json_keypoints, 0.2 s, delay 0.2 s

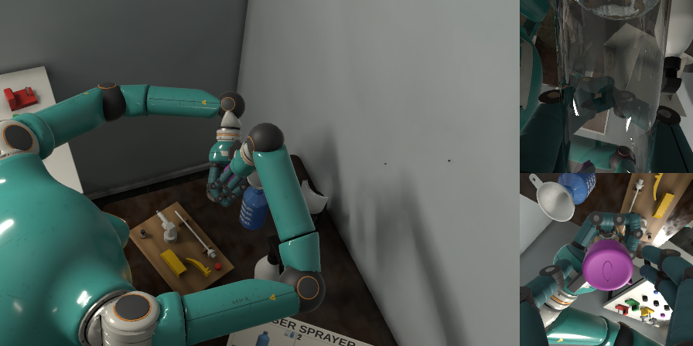R 471 -13 1038, 4 35 -94, -95 -28 -15, 74, tips 0 -46 146, 12 45 147, -12 45 147. L 447 -19 936, -51 -66 -54, 84 -53 -14, 0, tips 0 4 141, 12 0 143, -12 1 143. Base. Camera -138 -643 2300, 42 39 -82, 78 -62 11
{"right": {"points": [466.1, -55.4, 1149.9, 515.5, -0.3, 1044.5, 426.6, -26.5, 1030.8], "thumb": [0.0, -46.1, 145.7], "index": [11.5, 44.7, 147.2], "middle": [-11.5, 44.6, 146.9]}, "left": {"points": [508.0, 60.4, 1001.3, 454.9, -24.6, 934.5, 438.2, -14.0, 937.3], "thumb": [0.0, 3.6, 141.2], "index": [11.5, 0.1, 142.8], "middle": [-11.5, 0.8, 142.7]}, "base": [0.0, 0.0, 0.000]}

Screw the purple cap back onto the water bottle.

{"right": {"points": [466.0, -55.3, 1149.8, 508.9, -2.3, 1043.4, 433.2, -24.4, 1031.7], "thumb": [0.0, -38.3, 145.7], "index": [11.5, 38.1, 147.2], "middle": [-11.5, 37.0, 146.9]}, "left": {"points": [507.9, 60.4, 1001.9, 455.0, -24.4, 934.8, 438.3, -13.8, 937.6], "thumb": [0.0, -16.3, 128.3], "index": [11.5, 14.1, 135.3], "middle": [-11.5, 14.9, 134.8]}, "base": [0.0, -0.2, 0.000]}
